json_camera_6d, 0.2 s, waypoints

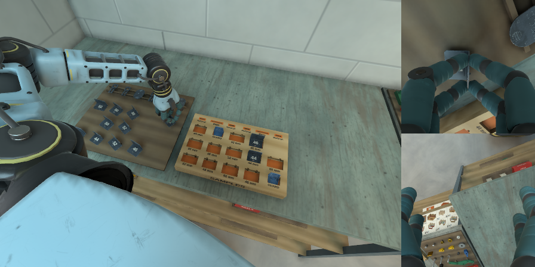R 465 207 196, 0 56 83, -81 -49 33, 112, tips 19 -66 131, 19 66 131, -19 66 131, -19 -66 131. L -110 -66 719, 6 51 86, 76 -58 29, 0, tips 18 7 130, 19 -6 131, -19 -7 130, -19 6 130. Base. Head 36 56. Camera 601, 0 -56 -83
{"right": {"position": [0.465, 0.207, 0.196], "rotation": [-0.588, 0.670, -0.454, -0.809, -0.486, 0.330], "gripper": 0.112, "thumb": [0.019, -0.066, 0.131], "index": [0.019, 0.066, 0.131], "middle": [-0.019, 0.066, 0.131], "ring": [-0.019, -0.066, 0.131]}, "left": {"position": [-0.110, -0.066, 0.719], "rotation": [-0.645, -0.632, 0.429, 0.761, -0.579, 0.291], "gripper": 0.000, "thumb": [0.018, 0.007, 0.130], "index": [0.019, -0.006, 0.131], "middle": [-0.019, -0.007, 0.130], "ring": [-0.019, 0.006, 0.130]}, "base": [0.000, 0.000, 0.000], "head": [0.628, 0.976]}

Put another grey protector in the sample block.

{"right": {"position": [0.465, 0.207, 0.196], "rotation": [-0.588, 0.670, -0.453, -0.809, -0.486, 0.331], "gripper": 0.112, "thumb": [0.019, -0.066, 0.131], "index": [0.019, 0.066, 0.131], "middle": [-0.019, 0.066, 0.131], "ring": [-0.019, -0.066, 0.131]}, "left": {"position": [-0.093, -0.077, 0.666], "rotation": [-0.645, -0.628, 0.435, 0.761, -0.578, 0.295], "gripper": 0.000, "thumb": [0.018, -0.005, 0.125], "index": [0.019, 0.014, 0.120], "middle": [-0.019, 0.011, 0.121], "ring": [-0.019, -0.011, 0.121]}, "base": [0.000, 0.000, 0.000], "head": [0.619, 0.975]}
